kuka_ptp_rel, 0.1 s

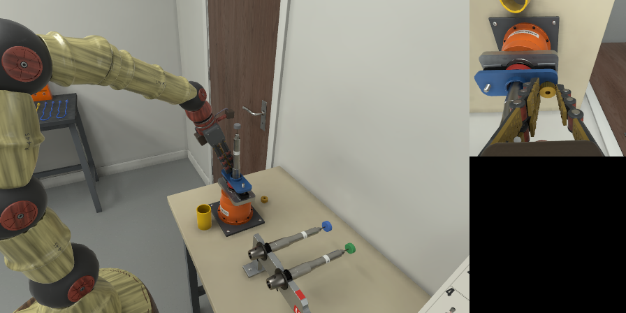R joints -23 -9 18 108 -17 42 -141, 541 165 1014, 41 -3 -91, 9 100 1, 26. Torso joints 58. Camera 130 -501 1506, 47 72 -51, 84 -54 2

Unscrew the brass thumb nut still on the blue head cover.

PTP_REL {A1 0.04, A2 0.09, A3 -0.04, A4 -0.10, A5 0.17, A6 0.19, A7 0.01}
GRIP(41.2)
